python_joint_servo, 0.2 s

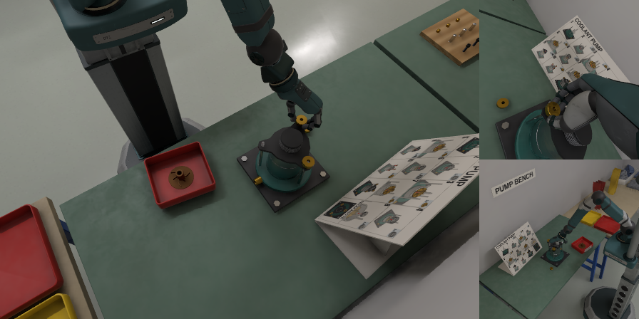R joints -33 41 111 -9 0, 524 322 171, 0 0 -100, 84 55 0, 21, tips 15 29 124, 24 67 125, 6 63 125. Torso joints 810. Base. Camera 841 -34 837, -39 22 -89, 48 88 0
arm.servo_j([-0.581, 0.716, 1.936, -0.156, 0.001])
arm.gripper.move(0.021)
arm.move_thumb(0.015, 0.029, 0.124)
arm.move_index(0.024, 0.067, 0.125)
arm.move_middle(0.006, 0.063, 0.125)
torso.move(0.810)
base.move(0.000, 0.000, 0.000)

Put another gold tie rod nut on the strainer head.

arm.servo_j([-0.582, 0.716, 1.933, -0.152, 0.002])
arm.gripper.move(0.023)
arm.move_thumb(0.015, 0.027, 0.124)
arm.move_index(0.024, 0.069, 0.125)
arm.move_middle(0.006, 0.066, 0.125)
